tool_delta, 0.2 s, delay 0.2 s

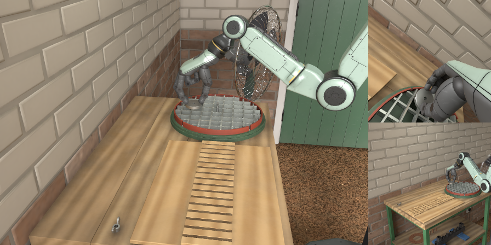R 28 418 1024, 0 100 0, -99 0 15, 33, tips 20 30 148, 31 80 149, 8 84 149, -13 52 68. Base. Camera 514, 0 44 90, 100 1 0

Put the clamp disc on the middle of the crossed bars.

R461457498501500500485t501510498i499497499m500495498r500500500 B500500500
